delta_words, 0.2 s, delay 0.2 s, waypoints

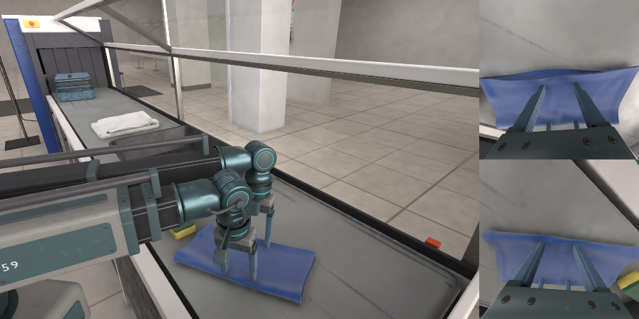R -7 501 458, 5 99 13, -93 0 36, 58. L 35 502 563, -4 99 -10, 93 0 -36, 58. Camera 529, 0 42 91, 100 1 0

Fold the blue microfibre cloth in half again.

R left 1 down 11 near 1 L down 10
